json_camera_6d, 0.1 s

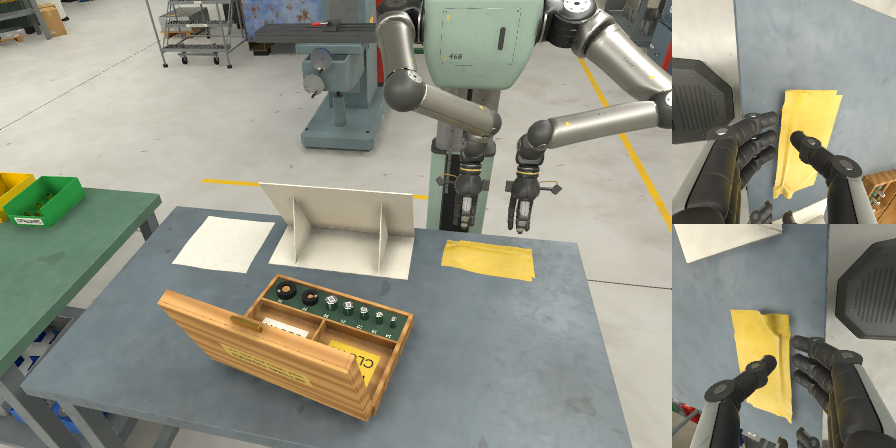R 386 -7 1368, -3 96 29, 26 -27 93, 16, tips 0 -18 145, 23 17 147, 0 16 147, -23 17 147. L 538 7 1332, -3 96 28, -25 27 -93, 14, tips 0 16 145, 23 -15 147, 0 -15 147, -23 -15 147. Base. Camera 919, -7 -79 -61
{"right": {"position": [0.386, -0.007, 1.368], "rotation": [-0.966, -0.106, 0.235, 0.256, -0.274, 0.927], "gripper": 0.016, "thumb": [0.000, -0.018, 0.145], "index": [0.023, 0.017, 0.147], "middle": [0.000, 0.016, 0.147], "ring": [-0.023, 0.017, 0.147]}, "left": {"position": [0.538, 0.007, 1.332], "rotation": [0.967, 0.097, -0.236, -0.254, 0.268, -0.929], "gripper": 0.014, "thumb": [0.000, 0.016, 0.145], "index": [0.023, -0.015, 0.147], "middle": [0.000, -0.015, 0.147], "ring": [-0.023, -0.015, 0.147]}, "base": [0.000, 0.000, 0.000]}

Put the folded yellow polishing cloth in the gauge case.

{"right": {"position": [0.385, -0.020, 1.360], "rotation": [-0.967, -0.110, 0.231, 0.255, -0.333, 0.908], "gripper": 0.019, "thumb": [0.000, -0.019, 0.145], "index": [0.023, 0.018, 0.147], "middle": [0.000, 0.017, 0.147], "ring": [-0.023, 0.017, 0.146]}, "left": {"position": [0.536, -0.006, 1.324], "rotation": [0.967, 0.098, -0.236, -0.255, 0.334, -0.907], "gripper": 0.017, "thumb": [0.000, 0.017, 0.145], "index": [0.023, -0.016, 0.147], "middle": [0.000, -0.016, 0.147], "ring": [-0.023, -0.016, 0.147]}, "base": [0.000, 0.000, 0.000]}
